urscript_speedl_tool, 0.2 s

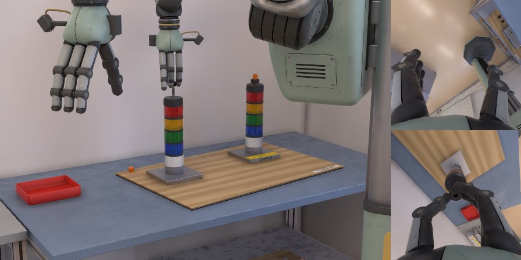R -73 311 1842, 1 100 0, 11 0 -99, 20, tips 0 -19 144, 23 5 146, 0 18 146, -23 78 145. L -170 203 1069, 0 100 0, 40 0 92, 126, tips 0 76 145, 23 -74 147, 0 -74 147, -23 -74 147. Base. Camera 608, 0 24 97, 100 0 0

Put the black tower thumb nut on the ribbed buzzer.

speedl(in_tool([-0.002, -0.002, 0.023, 0.00, 0.00, 0.00]), a=5) # right
rq_move(245) # right
set_thumb([0.000, 0.000, 0.000]) # right
set_index([0.000, 0.000, 0.000]) # right
set_middle([0.000, 0.000, 0.000]) # right
set_ring([0.000, 0.000, 0.000]) # right
speedl(in_tool([0.000, 0.000, 0.000, 0.00, 0.00, 0.00]), a=5) # left
rq_move(0) # left
set_thumb([0.000, 0.000, 0.000]) # left
set_index([0.000, 0.000, 0.000]) # left
set_middle([0.000, 0.000, 0.000]) # left
set_ring([0.000, 0.000, 0.000]) # left
set_base([0.000, 0.000, 0.00])
